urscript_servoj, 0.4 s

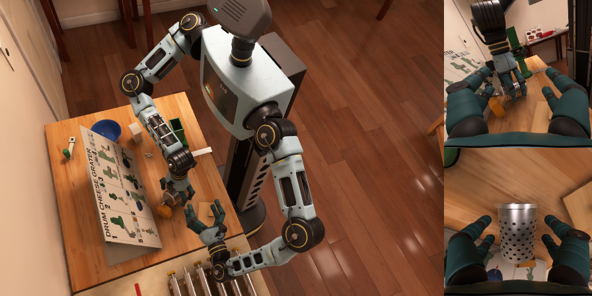R joints 61 2 -101 94 53 -80 -11, 319 91 51, 11 3 -99, -34 94 -1, 83, tips 19 -50 131, 19 50 131, -19 50 131, -19 -50 131. L joints 33 72 -84 88 -10 81 111, 286 222 145, -17 -99 0, -93 16 -34, 86, tips 18 51 131, 19 -51 131, -19 -51 131, -19 51 131. Torso joints 841. Base. Camera 548 602 1301, -33 -41 -85, -86 51 8
servoj([1.0603, 0.0311, -1.7653, 1.6371, 0.9287, -1.4019, -0.1970]) # right
rq_move(65) # right
set_thumb([0.019, -0.050, 0.131]) # right
set_index([0.019, 0.050, 0.131]) # right
set_middle([-0.019, 0.050, 0.131]) # right
set_ring([-0.019, -0.050, 0.131]) # right
servoj([0.5811, 1.2647, -1.4712, 1.5288, -0.1662, 1.4170, 1.9338]) # left
rq_move(58) # left
set_thumb([0.018, 0.051, 0.131]) # left
set_index([0.019, -0.051, 0.131]) # left
set_middle([-0.019, -0.051, 0.131]) # left
set_ring([-0.019, 0.051, 0.131]) # left
set_torso([0.841])
set_base([0.000, 0.000, 0.0000])

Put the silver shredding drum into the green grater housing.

servoj([1.0566, 0.0354, -1.7684, 1.6424, 0.9168, -1.3964, -0.1838]) # right
rq_move(109) # right
set_thumb([0.019, -0.038, 0.131]) # right
set_index([0.019, 0.037, 0.131]) # right
set_middle([-0.019, 0.037, 0.131]) # right
set_ring([-0.019, -0.037, 0.131]) # right
rq_move(59) # left
set_base([0.000, 0.000, -0.0002])
